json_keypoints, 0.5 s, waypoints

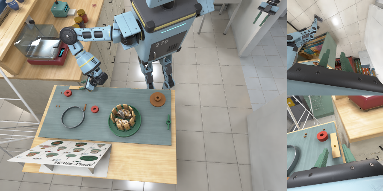R 6 -656 51, -43 -73 -53, -86 51 0, 46. L 234 640 248, 20 -44 -88, 92 38 2, 34. Base. Camera 765 -473 1051, -43 16 -89, 44 90 -4
{"right": {"points": [58.0, -568.5, 115.4, 34.2, -672.4, 51.2, -22.3, -638.8, 51.6]}, "left": {"points": [209.6, 693.1, 353.1, 258.5, 650.5, 248.6, 208.8, 629.9, 247.6]}, "base": [0.0, 0.0, 0.000]}

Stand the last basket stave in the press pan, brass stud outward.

{"right": {"points": [50.4, -584.1, 91.6, 11.1, -678.5, 27.1, -13.6, -663.8, 27.1]}, "left": {"points": [209.9, 692.9, 353.3, 258.8, 650.3, 248.8, 209.0, 629.7, 247.8]}}
